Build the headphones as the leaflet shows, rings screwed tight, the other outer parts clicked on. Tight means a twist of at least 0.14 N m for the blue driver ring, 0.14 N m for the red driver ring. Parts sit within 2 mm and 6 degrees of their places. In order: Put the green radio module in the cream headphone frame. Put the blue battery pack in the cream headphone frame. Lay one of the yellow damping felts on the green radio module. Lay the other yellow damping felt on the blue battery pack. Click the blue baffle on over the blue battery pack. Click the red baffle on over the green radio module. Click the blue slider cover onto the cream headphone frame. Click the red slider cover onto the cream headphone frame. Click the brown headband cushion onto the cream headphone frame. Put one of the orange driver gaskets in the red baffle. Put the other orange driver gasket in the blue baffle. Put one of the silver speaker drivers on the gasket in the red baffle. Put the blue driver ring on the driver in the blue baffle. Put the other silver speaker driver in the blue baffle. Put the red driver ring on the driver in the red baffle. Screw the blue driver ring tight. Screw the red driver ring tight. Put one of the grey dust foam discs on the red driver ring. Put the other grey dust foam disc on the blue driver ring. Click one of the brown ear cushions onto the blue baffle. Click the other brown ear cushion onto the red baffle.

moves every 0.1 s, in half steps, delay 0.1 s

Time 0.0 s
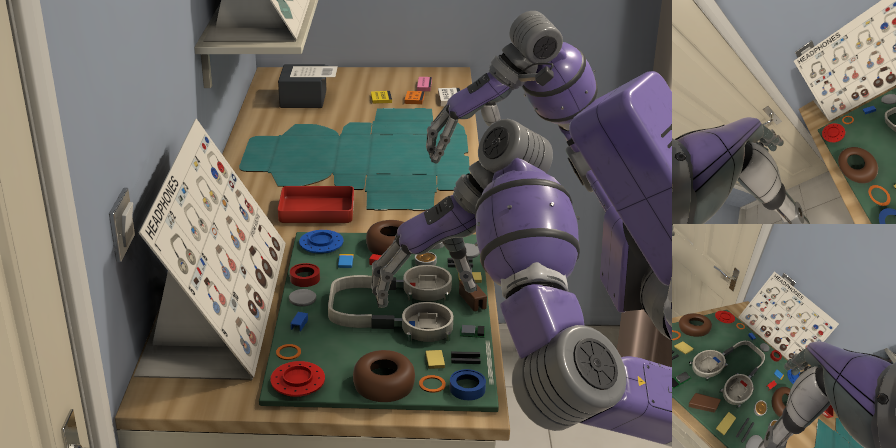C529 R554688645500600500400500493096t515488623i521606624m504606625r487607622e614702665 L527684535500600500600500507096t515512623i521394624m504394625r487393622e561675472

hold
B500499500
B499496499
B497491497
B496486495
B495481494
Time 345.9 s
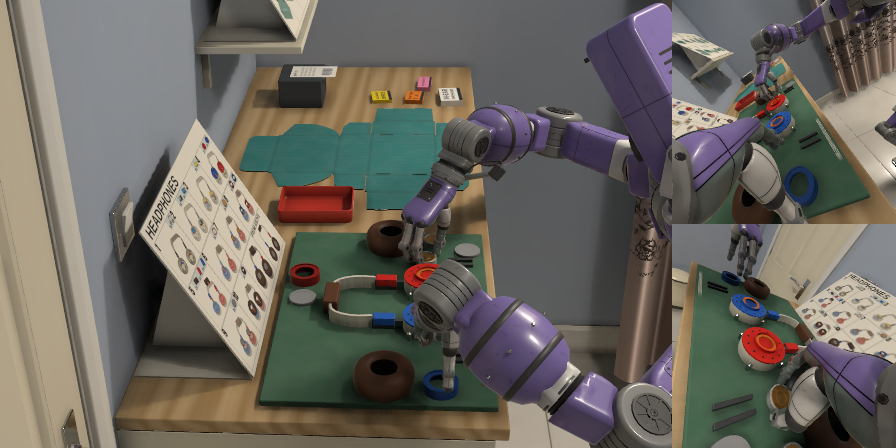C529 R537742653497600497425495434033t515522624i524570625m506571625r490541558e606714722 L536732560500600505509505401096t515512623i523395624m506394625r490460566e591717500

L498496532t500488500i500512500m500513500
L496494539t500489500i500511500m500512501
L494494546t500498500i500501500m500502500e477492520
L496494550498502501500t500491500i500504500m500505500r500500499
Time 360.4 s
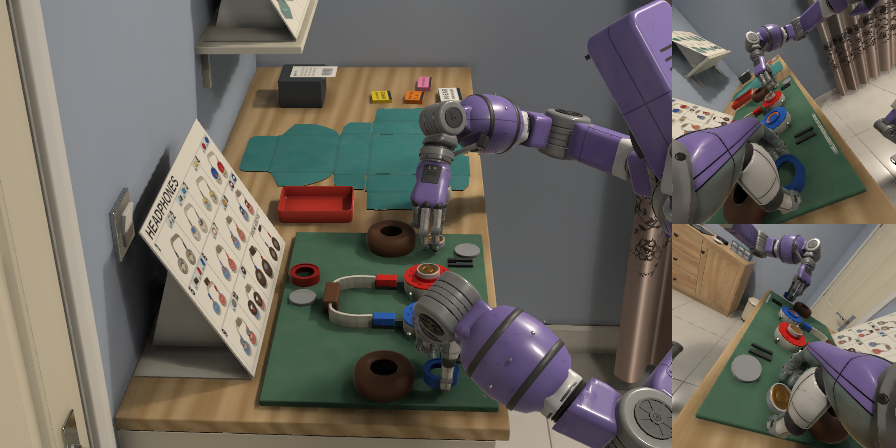C529 R542742670498600495470495405051t515513624i524580625m506580626r490541566e611716725 L536737560500600505508505400048t515485624i524423625m506423625r490457556e593719500

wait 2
Rt500503500i500496500m500496500
R499500498t500505500i500495500m500495500
Ri500495500m500495500
Rt500505500i500495500m500495500
Rt500504500i500495500m500495500
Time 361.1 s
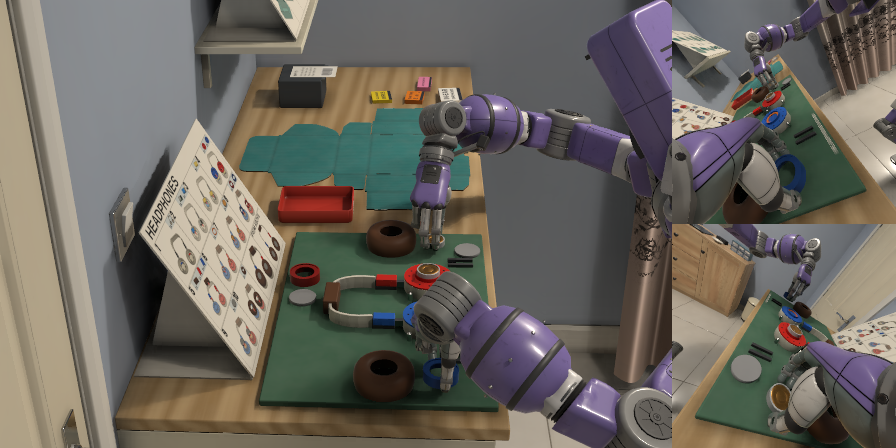C529 R542742670498600495470495405042t515518624i524575625m506575626r490541566e611716725 L536737560500600505508505400048t515485624i524423625m506423625r490457556e593719500

Rt500504500i500495500m500495500
Rt500504500i500494500m500495500
Rt499500500i499499500m500499500
Rt500506499i499498499m500498499
Rt500511498i499496499m500496498r500500497
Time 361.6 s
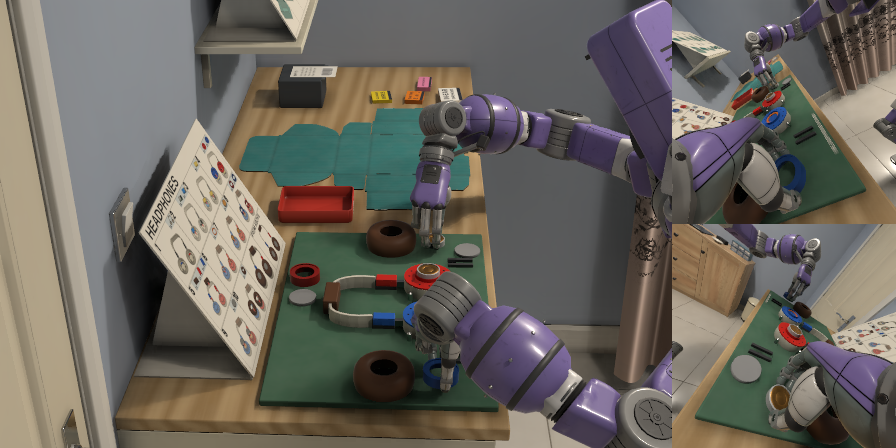C529 R542742669498600495470495405035t515520625i524570626m506570626r490541566e611716725 L536737560500600505508505400048t515485624i524423625m506423625r490457556e593719500

Rt501514497i499494499m500494498
Rr500500497
Rt501514497i499493498m500493498r500500497
Ri499492498
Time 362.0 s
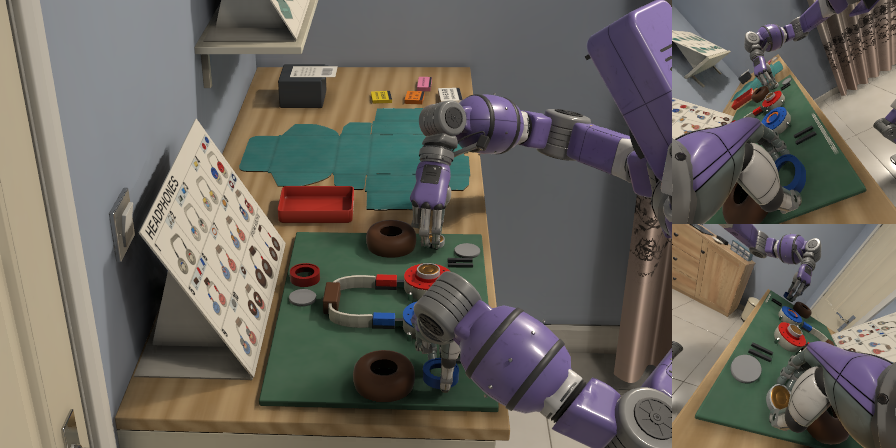C529 R542742670498600495470495405033t515522624i524570626m506570625r490541563e611716725 L536737560500600504508505400048t515485624i524423625m506423625r490457556e593719500

R500498500r500500497e496508499 L502498499e496508501
R500488500 L501486497
R502476499r500501497 L501474496
R501464496 L500470494500494500500
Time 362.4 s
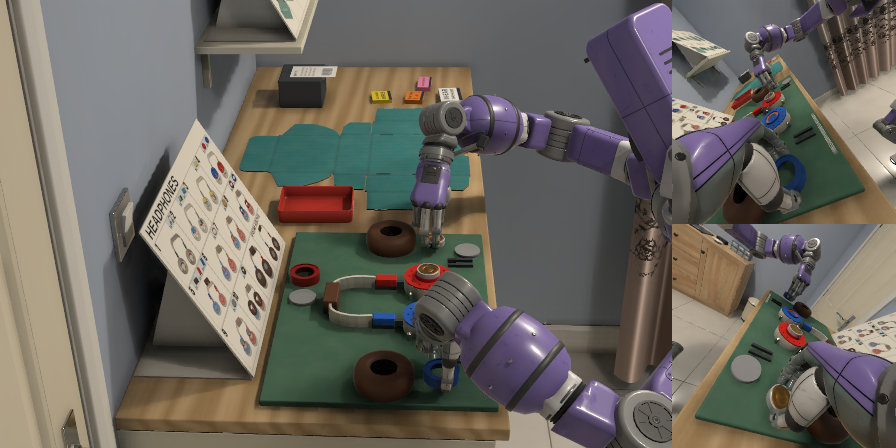C529 R542742670499600495470495405033t515522624i524570625m506570625r490541560e610717725 L536736560500600504508504400047t515485624i524424625m506423625r490457556e592720500

R501462489500502500500 L502476493500488500500
R499462477502504499500r500501498 L500484494500482500500
R495466466502508499500 L498492494500478500500
R494472456500510500500 L499498496500476500500
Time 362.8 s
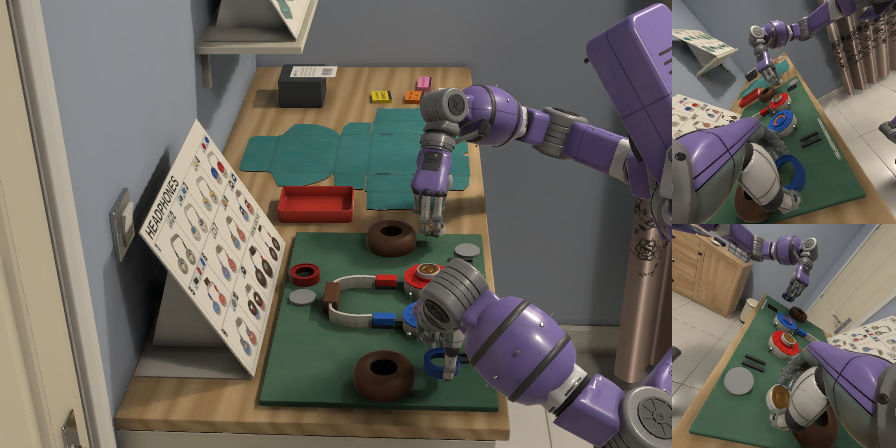C529 R542734667498600496469495405033t515522624i524570625m506570625r490542557e608715723 L536731558499600504516504401047t515485624i524424625m506423625r490457556e593718499

R494478449498512501500 L499498496500474500500
R494480445500514500500 L499496496500472500500
R495480441500514500500 L499496496500472500500
R495484434500514500500e472484480 L501498496500470500500
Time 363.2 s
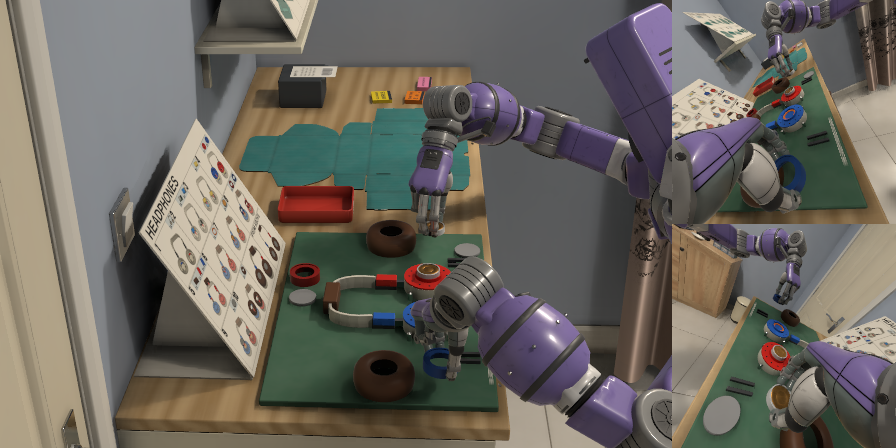C529 R540729657498600496461495408033t515522624i524570625m506570625r490542556e603713720 L536730558499600504534504406047t515485624i524424625m506423625r490457556e596717497

R494490430498514501500 L501498496501468502500
R494496430500514500500 L501496496501468502500
R493500429500514500500 L499494496500468500500
R493500429500516500500 L499494496500468500500
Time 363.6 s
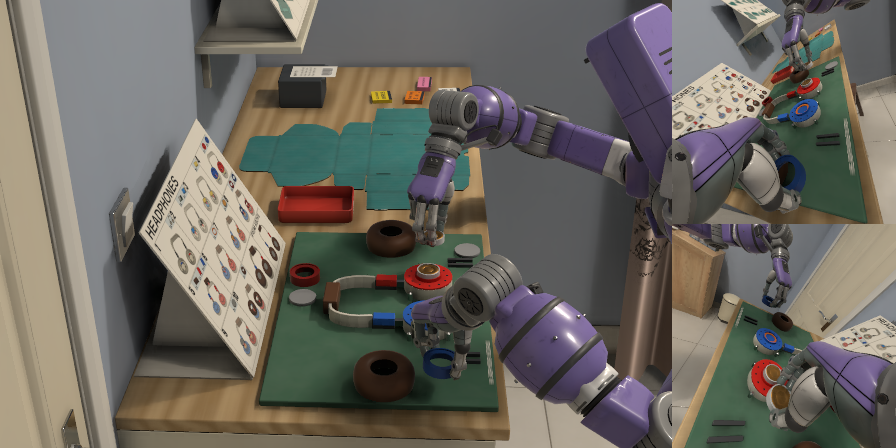C529 R539727643498600496452496413033t515522624i524570625m506570625r490542556e596711715 L536730557497600504554505416047t515485624i524424625m506423625r490457556e600716494

R495500430498516501500 L499496496500468500500
R496500432498516501500 L499496496500468500500
R494498432501514502500e465484459 L499496496500468500500
R492498431501514502500 L499496496500468500500e507488496
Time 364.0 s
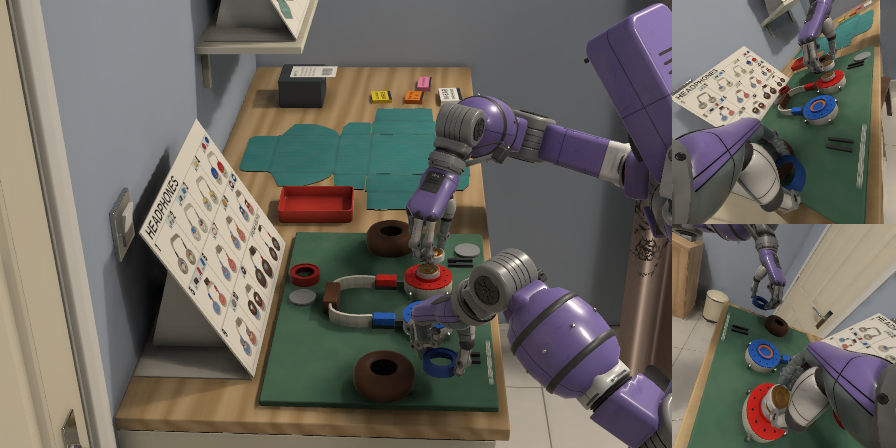C529 R538727629498600496442495419033t515522624i524570625m506570625r490542556e589709708 L535729556497600503572504431047t515485624i524424625m506423625r490457556e602715492

R492500433500514500500 L499496496500470500500
R494502437498512501500 L499496498501472502500
R494508439498512501500 L499498498500474500500
R494510443498510501500 L499496496500476500500
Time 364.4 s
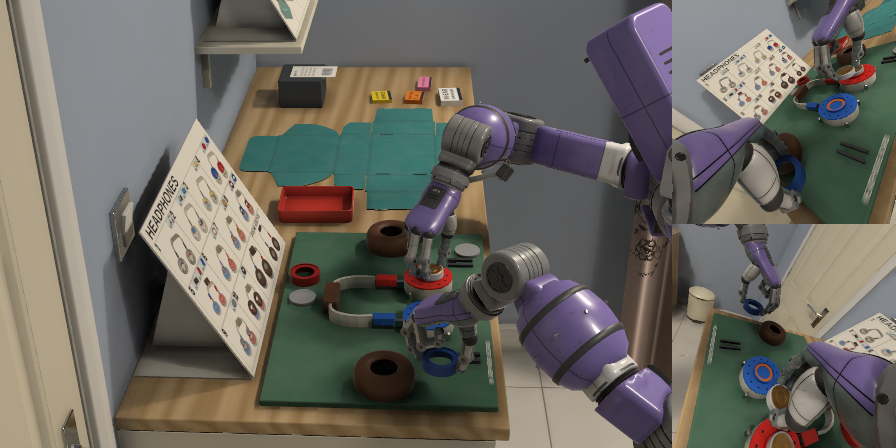C529 R536727615497600497434496425033t515522624i524570625m506570625r490542556e582706699 L535728555496600502585505448047t515485624i524424625m506423625r490457556e603713492

R495512447500508500500 L499496496500476500500
R496514457501506502500 L501498497500478500500
R497516461501506502500 L499498498500482500500
R497518473 L500498500500486500500
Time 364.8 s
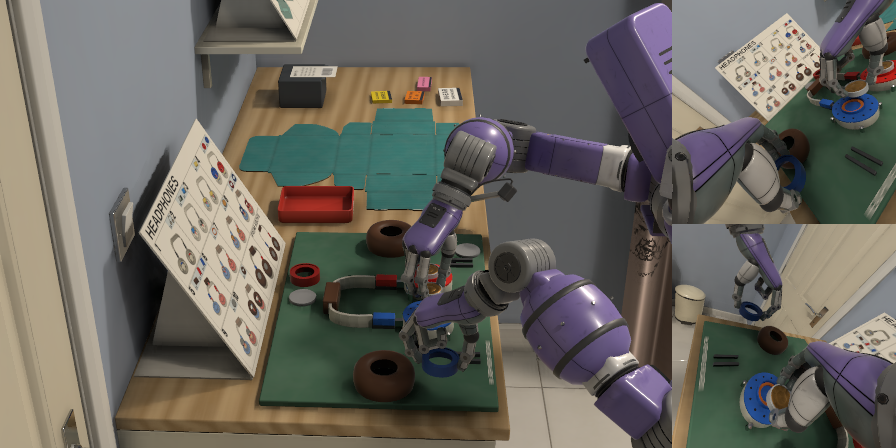C529 R535729604497600497430495429033t515522624i524570625m506570625r490542556e577706690 L535727554496600502593505464047t515485624i524424625m506423625r490457556e603713492

R497520484500502500500 L500498500500488500500
R498514494 L500498500500492500500
hold
hold
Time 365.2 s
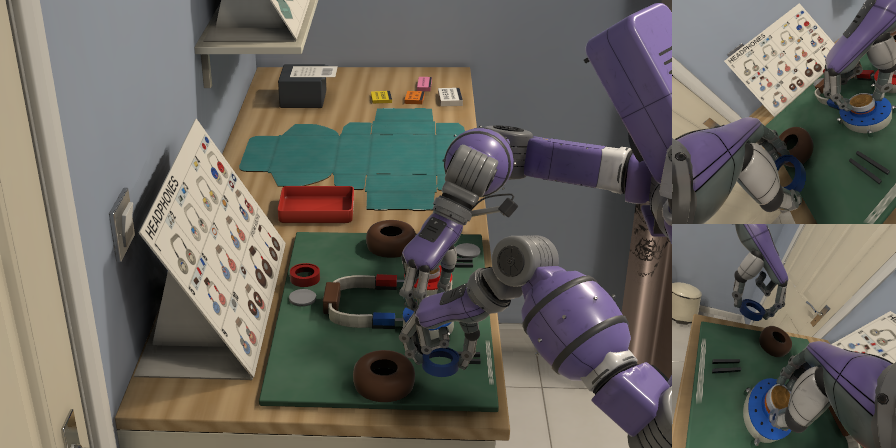C529 R534733600497600497428495430033t515522624i524570625m506570625r490542556e575708687 L535727554496600502596505472047t515485624i524424625m506423625r490457556e602712493

hold
R500500500
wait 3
R498502501
R497502503
R497502503
R499502503
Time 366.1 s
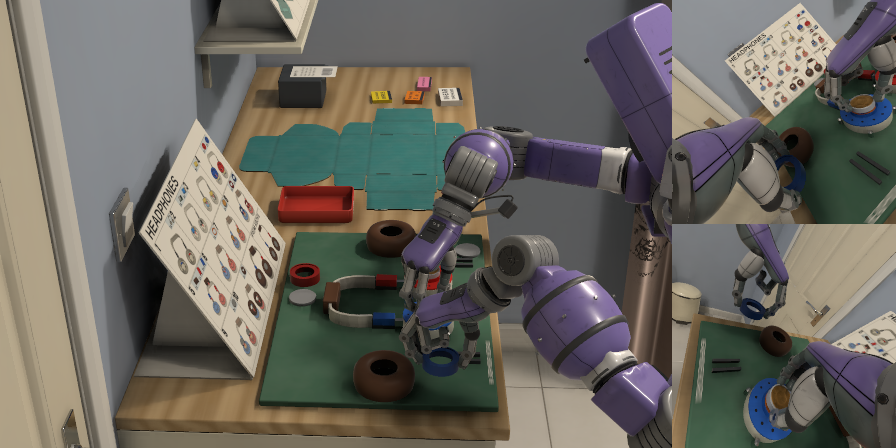C529 R534733600497600497428495430033t515522624i524570625m506570625r490542556e576708687 L535727554496600502596505472047t515485624i524424625m506423625r490457556e602712493

R498504501
hold
R500504500
hold
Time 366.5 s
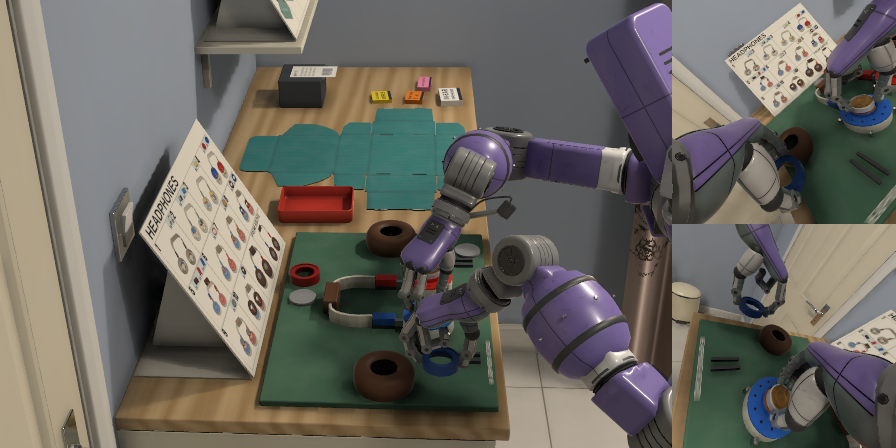C529 R534734600497600497428495430033t515522624i524570625m506570625r490542556e576708687 L535727554496600502596505472047t515485624i524424625m506423625r490457556e602712493

R500504500
R500504500
R500504500
hold
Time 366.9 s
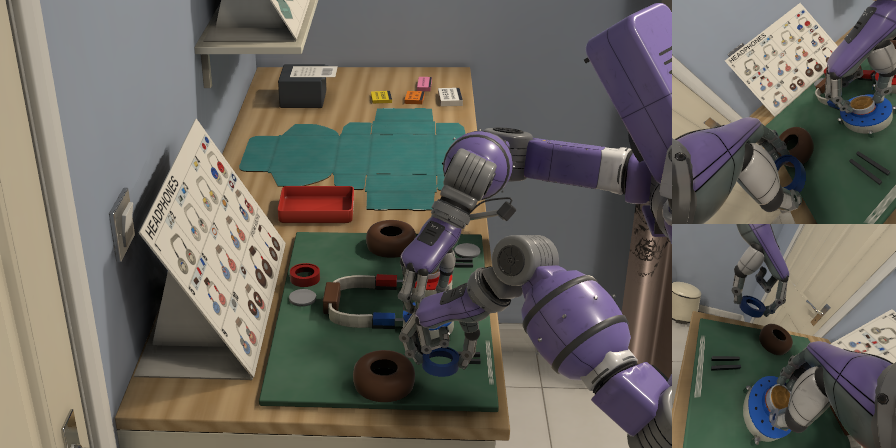C529 R534734600497600497428495430033t515522624i524570625m506570625r490542556e576709687 L535727554496600502596505472047t515485624i524424625m506423625r490457556e602712493

R500502500
hold
hold
Ri500493499r500501500
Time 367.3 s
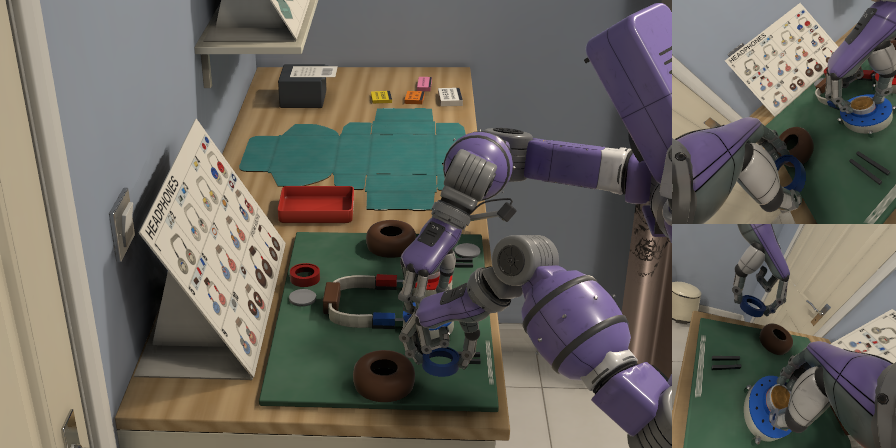C529 R534735600496600497428495430033t515522624i524570625m506570625r490542556e576709687 L535727554496600502596505472047t515485624i524424625m506423625r490457556e602712493

hold
hold
Rt500507499i499497499m500496499 Lt500485498m500507499
Rt500499500i499500500m500499500r500499500
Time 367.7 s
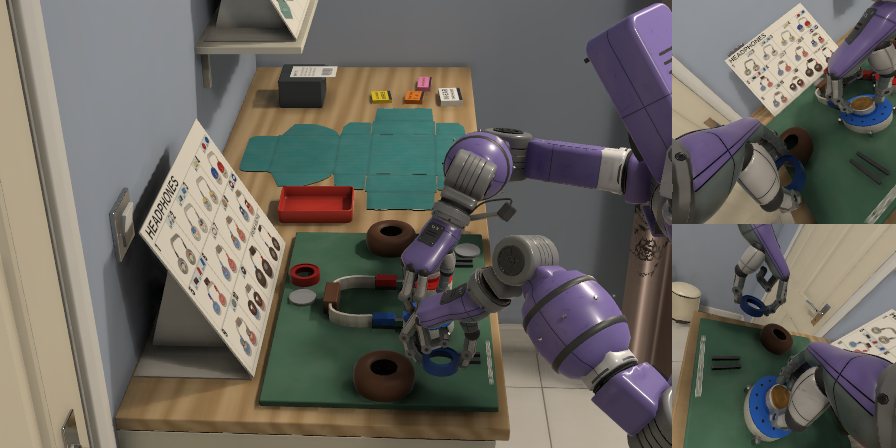C529 R534735600497600497428495430033t515522624i525570626m506570625r490543556e576709687 L535727554496600502596505472047t515485624i524424625m506423625r490457556e602712493

Ri499501500m500501500
Rt500499500i500502500m500502500
Rt500499500i500503500m500503500
Rt500498500i500503500m500503500
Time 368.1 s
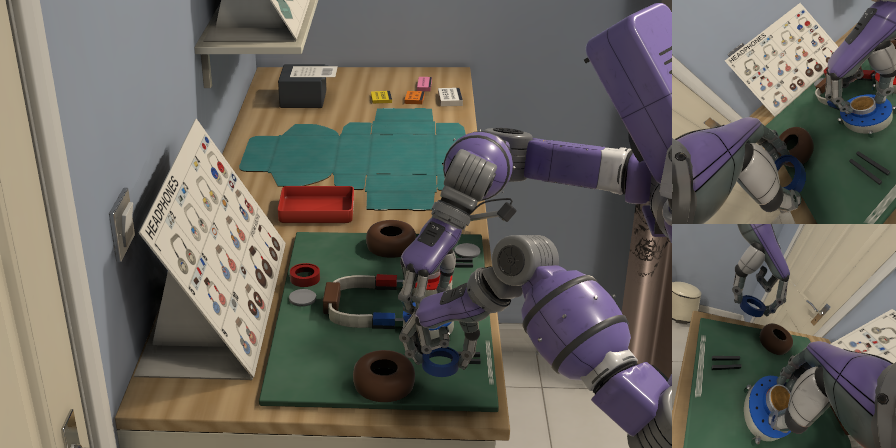C529 R534735600497600497428495430037t515519624i524571626m506571625r490542556e576709687 L535727554496600502596505472047t515485624i524424625m506423625r490457556e602712493

Rt500491500i500509500m500509500r500499504
Rt500486500i500514500m500514500r500499505
Ri500513500m500513500r500499505
Rt500494500r500499506
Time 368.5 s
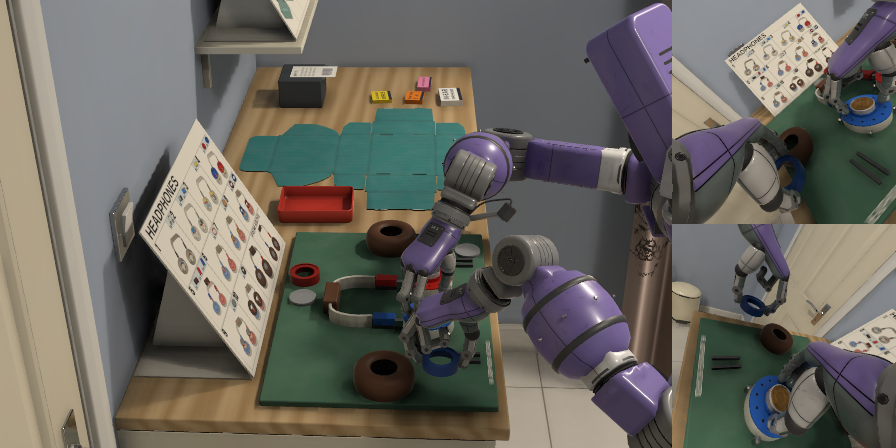C529 R534735600497600497428495430053t515512625i524580626m506580626r490541559e576709687 L535727554496600502596505472047t515485624i524424625m506423625r490457556e602712493

Rr500499505
hold
hold
Rr500500501
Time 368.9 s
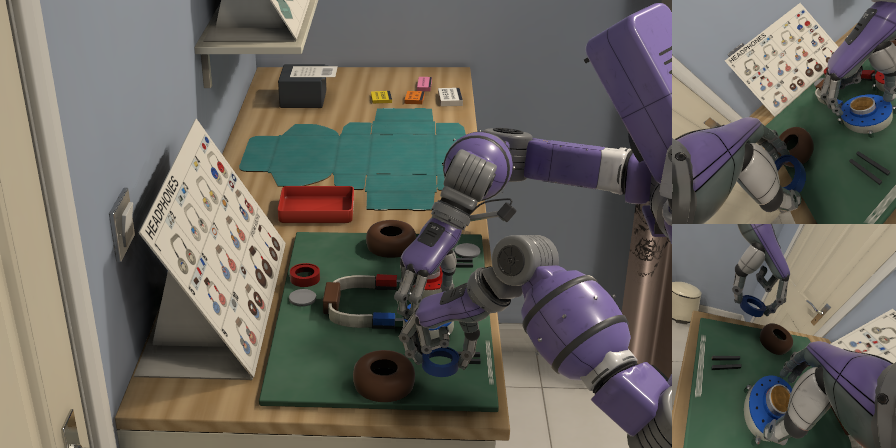C529 R534735600497600497428495430067t515506625i524588626m506588625r490540566e576709687 L535727554496600502596505472047t515485624i524424625m506423625r490457556e602712493

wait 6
R500488500 L499500509500496500500
R499476503e500480500 L499500517500492500500
R492468507 L500500525500488500500
R482470515500502500500 L499500530500486500500
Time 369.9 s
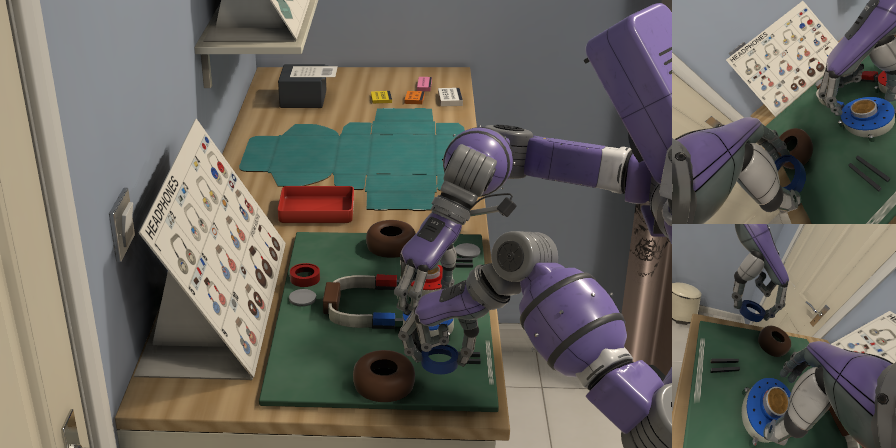C529 R533732600497600497428495430067t515506625i524588626m506588625r490540566e576707687 L535727556496600501597505476047t515485624i524424625m506423625r490457556e600713494

R468480523 L497498535500484500500
R458490533500502500500 L496496537500482500500
R450496540500502500500 L495496542500480500500t502485498m500508498e455490536
R447498543500504500500 L498500543498478501500
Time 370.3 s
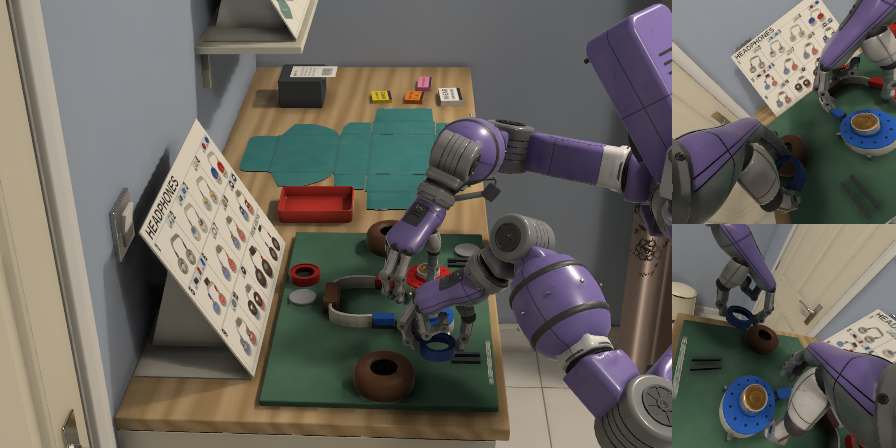C529 R526728606497600497427495431067t515506625i524588626m506588625r490540566e576705688 L534726564495600501599505488047t515485624i524424625m506423625r490457556e593713499

R445498544 L500500544498476501500
R444496548 L499500547500474500500
R441496551500502500500 L498500549499474498500e453482549
R441498551500504500500 L498500549499474498500e459468547
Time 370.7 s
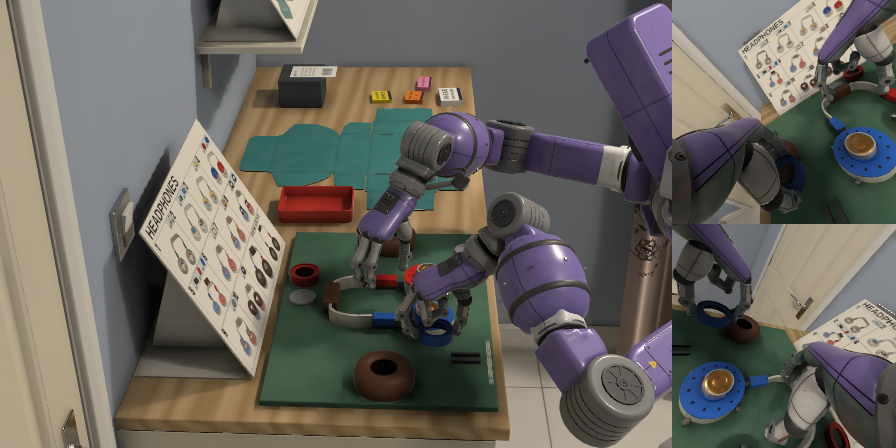C529 R515727616497600497426496432067t515506625i524588626m506588625r490540566e577706689 L534726573495600500600505506047t516485624i524424625m506423625r490457556e583711508

R440500548501504502500 L500500551500476500500e463464548
R437502546501504502500 L500500551500474500500e465464552
R435506545 L498500551500474500500e468460555
R439508544501504502500 L498502549500476500500
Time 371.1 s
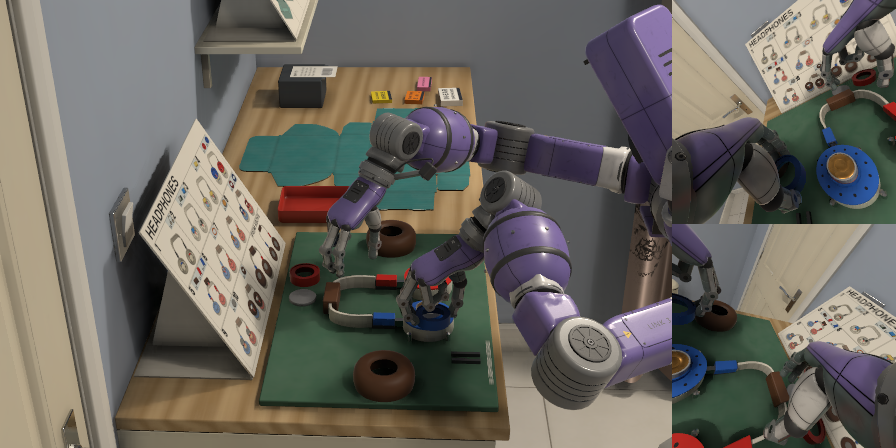C529 R502728626497600497425496434067t515506625i524588626m506588625r490540566e576706688 L534726583496600499597504524047t516485624i524424625m506423625r490457556e575704518

R441510543 L499502547500476500500e475464553
R444512540 L499504542500478500500
R445510537500502500500 L498500539500478500500
R448510534500504500500 L500504538502480499500
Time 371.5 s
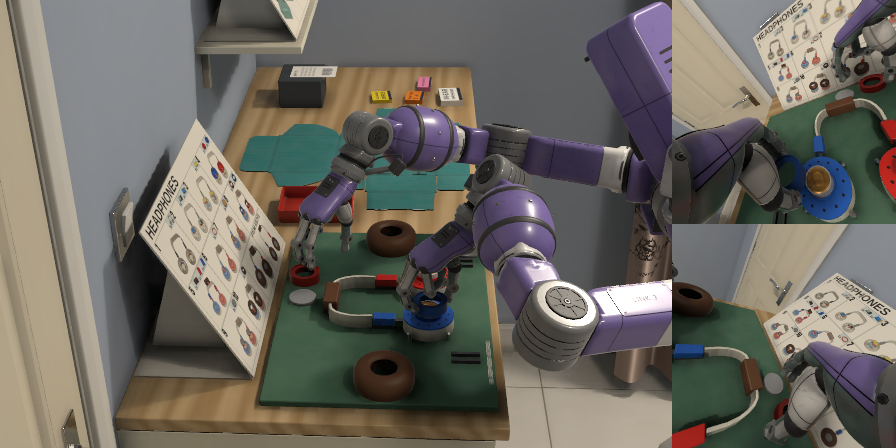C529 R490730635497600497424496435067t515506625i524588626m506588625r490540566e574704682 L533727593496600498592504540047t516485624i524424625m506423625r490457556e570697530

R454512528 L499506534500482500500e496454537
R465518522 L499512528500486500500
R481524513 L499516517500488500500e499478522
R491524503 L499520511500492500500
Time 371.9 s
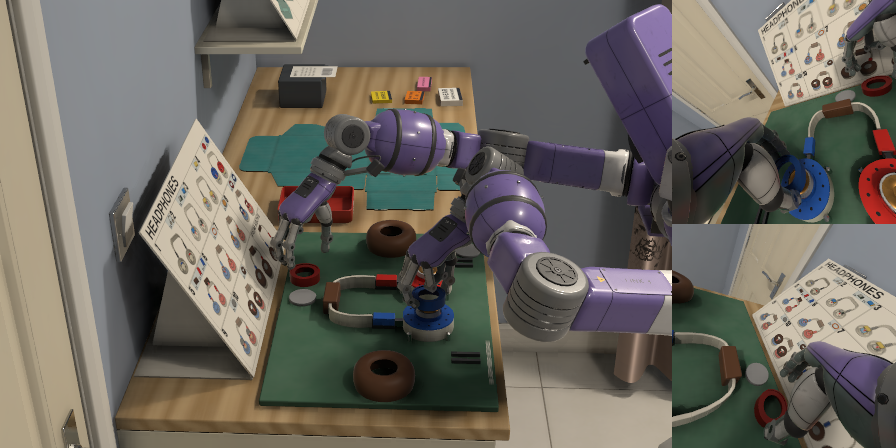C529 R482733640497600497423496437067t515506625i524588626m506588625r490540566e571702672 L533729599497600498586504551047t516485624i524424625m506423625r490457556e568692539

R498518501 L497514505500496500500
R500506500
hold
hold
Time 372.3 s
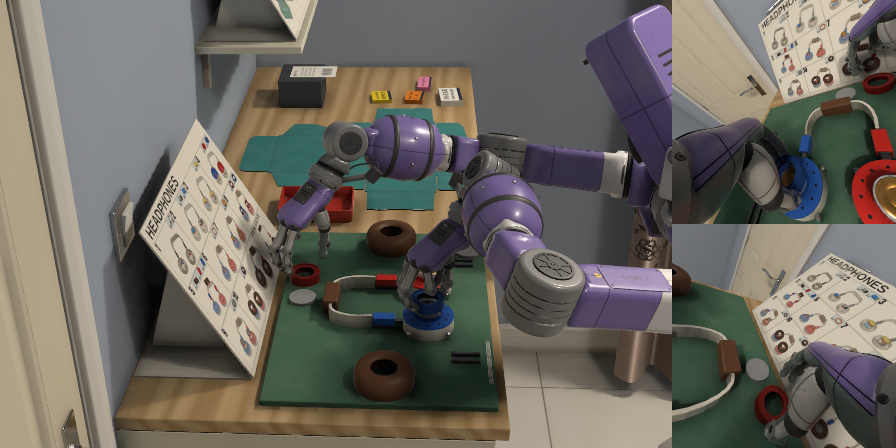C529 R481736640497600497423496437067t515506625i524588626m506588625r490540566e571704671 L533731600497600498584504554047t516485624i524424625m506423625r490457556e567691541

hold
R500502500 L503500501e502490499
R500506500 L503502501
R500508500 L503502501e504484501
R501514502 L503506501500498500500
